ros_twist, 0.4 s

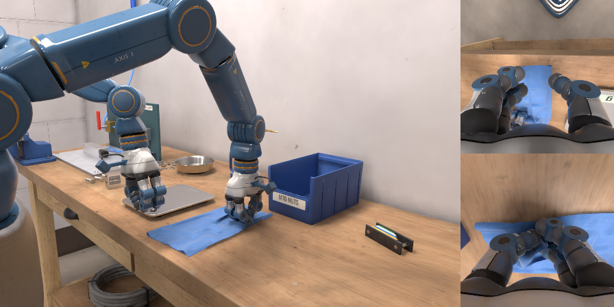R 398 -543 23, 1 0 -100, -69 72 0, 0, tips 0 -6 111, 17 7 113, -16 8 113. L 304 -318 95, -15 -15 -98, 69 69 -21, 30, tips 0 27 116, 15 -26 117, -15 -25 117. Camera -481 -541 385, 97 4 -23, 4 -100 0

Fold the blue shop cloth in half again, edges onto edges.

right_twist: {linear: {x: 0.007, y: -0.008, z: 0.000}, angular: {x: 0.00, y: 0.00, z: 0.00}}
right_gripper: {position: 0.000}
right_thumb: {thumb_x: 0.000, thumb_y: -0.020, thumb_z: 0.010}
right_index: {index_x: 0.001, index_y: 0.018, index_z: 0.006}
right_middle: {middle_x: -0.001, middle_y: 0.017, middle_z: 0.008}
left_twist: {linear: {x: 0.000, y: 0.000, z: 0.000}, angular: {x: 0.00, y: 0.00, z: 0.00}}
left_gripper: {position: 0.030}
left_thumb: {thumb_x: 0.000, thumb_y: 0.000, thumb_z: 0.000}
left_index: {index_x: 0.000, index_y: 0.000, index_z: 0.000}
left_middle: {middle_x: 0.000, middle_y: 0.000, middle_z: 0.000}
